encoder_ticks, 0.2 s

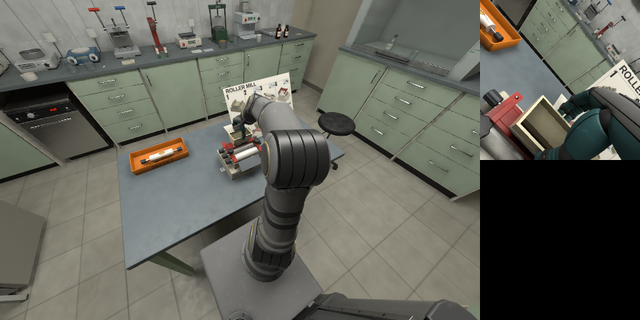R joints 41 6 16 107 22 35 -41, 487 -148 175, -1 -3 -100, 100 1 -1, 49, tips 13 8 105, 18 69 105, 3 69 105. Torso joints 514. Base. Head -29 50. Camera 7 121 643, 56 -32 -76, -49 -87 0
2517,2114,2232,3267,2295,2450,1584,49,13,8,105,18,69,105,3,69,105,514,0,0,2048,1715,2614

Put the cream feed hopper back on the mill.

2516,2120,2233,3273,2299,2438,1578,34,14,29,102,18,56,103,3,60,103,514,0,0,2048,1716,2614
